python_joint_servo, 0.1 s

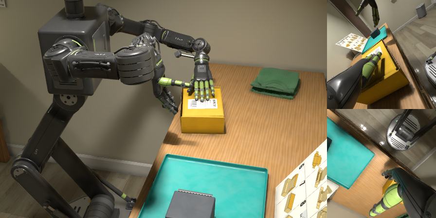R joints 106 33 -101 135 71 -88 -69, 404 -121 1042, 90 -12 -43, -42 6 -90, 96, tips 15 -12 123, 21 106 124, 4 106 125, -13 107 122, -28 101 104. L joints 43 54 -51 94 -74 63 116, 447 190 879, 3 -20 -98, -10 97 -20, 30, tips 56 -104 74, 26 -143 97, 5 -155 100, -18 -145 98, -40 -122 85. Torso joints 444. Base. Camera 529 -1366 1732, -13 85 -50, 99 14 -2
right.servo_j([1.850, 0.580, -1.770, 2.365, 1.245, -1.537, -1.204])
right.gripper.move(0.096)
right.move_thumb(0.015, -0.012, 0.123)
right.move_index(0.021, 0.106, 0.124)
right.move_middle(0.004, 0.106, 0.125)
right.move_ring(-0.013, 0.107, 0.122)
right.move_little(-0.028, 0.101, 0.104)
left.servo_j([0.744, 0.938, -0.898, 1.634, -1.284, 1.091, 2.018])
left.gripper.move(0.030)
left.move_thumb(0.056, -0.104, 0.074)
left.move_index(0.026, -0.143, 0.097)
left.move_middle(0.005, -0.155, 0.100)
left.move_ring(-0.018, -0.145, 0.098)
left.move_little(-0.040, -0.122, 0.085)
torso.move(0.444)
base.move(0.000, 0.000, 0.000)

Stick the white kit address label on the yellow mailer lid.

right.servo_j([1.850, 0.579, -1.770, 2.364, 1.246, -1.537, -1.205])
right.move_middle(0.004, 0.107, 0.125)
right.move_little(-0.028, 0.104, 0.102)
left.servo_j([0.765, 0.942, -0.910, 1.644, -1.310, 1.102, 2.065])
left.gripper.move(0.026)
left.move_index(0.027, -0.143, 0.097)
left.move_middle(0.000, -0.147, 0.109)
left.move_ring(-0.019, -0.141, 0.100)
